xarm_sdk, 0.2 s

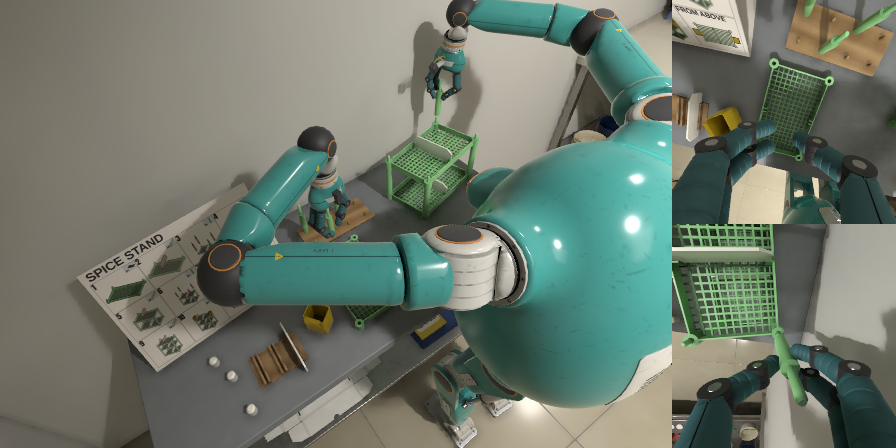R 567 -236 252, 13 4 -99, 96 23 14, 5, tips 0 -11 144, 12 14 146, -12 7 145. L 356 278 218, 0 0 -100, 24 -97 0, 17, tips 0 18 145, 12 -16 146, -12 -17 146. Base. Camera -174 498 883, 60 -26 -76, -52 -85 -12
right.set_servo_cartesian([567.2, -235.8, 252.5, 171.9, -0.6, 103.6])
right.set_gripper_position(31)
right.move_thumb(0.0, -11.2, 144.0)
right.move_index(11.5, 14.3, 146.0)
right.move_middle(-11.5, 6.8, 144.8)
left.set_servo_cartesian([355.7, 278.3, 218.0, 180.0, 0.0, 14.1])
left.set_gripper_position(115)
left.move_thumb(0.0, 17.7, 145.2)
left.move_index(11.5, -16.4, 146.5)
left.move_middle(-11.5, -16.5, 146.4)
base.move(0.0, 0.0, 0.0)

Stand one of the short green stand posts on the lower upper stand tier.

right.set_servo_cartesian([565.3, -233.1, 247.6, 171.9, -0.6, 103.7])
right.set_gripper_position(0)
right.move_thumb(0.0, 7.2, 134.4)
right.move_index(11.5, -6.7, 136.1)
right.move_middle(-11.5, 0.6, 142.6)
left.set_servo_cartesian([355.6, 278.0, 218.4, 180.1, 0.0, 14.1])
left.set_gripper_position(120)
left.move_thumb(0.0, 18.3, 145.7)
left.move_index(11.5, -16.4, 146.2)
left.move_middle(-11.5, -16.6, 146.1)
base.move(0.1, 0.0, 0.0)
